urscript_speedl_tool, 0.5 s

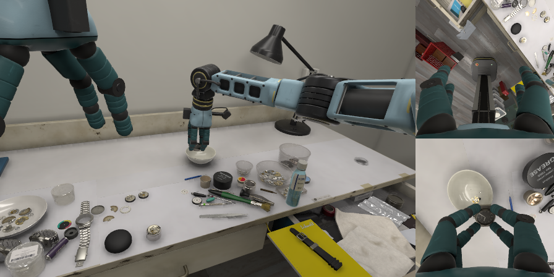R -12 363 708, -8 99 11, 17 12 -98, 15, tips 20 -14 130, 19 17 131, -19 17 131, -19 -16 131. L -123 104 185, 0 100 0, 37 0 93, 112, tips 19 66 131, 19 -66 131, -19 -66 131, -19 66 131. Camera 451, 3 43 90, 100 -7 0

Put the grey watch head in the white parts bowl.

speedl(in_tool([0.040, -0.033, 0.054, 0.08, -0.05, -0.03]), a=5) # right
rq_move(255) # right
set_thumb([0.000, 0.000, 0.000]) # right
set_index([0.000, 0.000, 0.000]) # right
set_middle([0.000, 0.000, 0.000]) # right
set_ring([0.000, 0.000, 0.000]) # right
speedl(in_tool([0.000, 0.000, 0.000, 0.00, 0.00, 0.00]), a=5) # left
rq_move(0) # left
set_thumb([0.000, 0.000, 0.000]) # left
set_index([0.000, 0.000, 0.000]) # left
set_middle([0.000, 0.000, 0.000]) # left
set_ring([0.000, 0.000, 0.000]) # left
